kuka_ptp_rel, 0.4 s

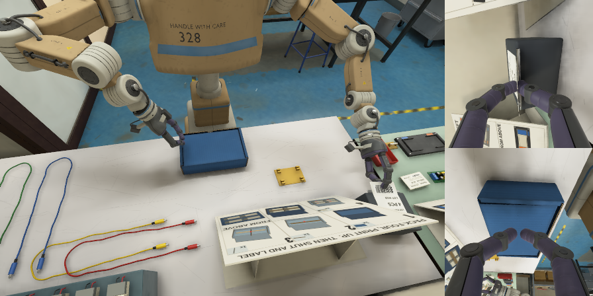R joints 94 40 -94 110 -62 9 -17, 383 -136 125, 2 44 -90, -100 2 -1, 3, tips 0 -11 146, 0 10 146. L joints 54 56 -92 62 23 3 86, 625 470 79, 95 -16 -26, -25 4 -97, 0, tips 0 3 145, 0 -7 146. Torso joints 503. Base. Camera 789 -70 659, -55 10 -83, 16 99 1

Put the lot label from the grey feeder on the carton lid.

R: PTP_REL {A1 -0.01, A2 -0.03, A3 -0.02, A4 -0.08, A5 0.01, A6 0.03, A7 -0.05}
R: GRIP(3.1)
L: PTP_REL {A1 2.94, A2 6.33, A3 0.64, A4 10.23, A5 -3.48, A6 -3.59, A7 -1.40}
L: GRIP(0.6)
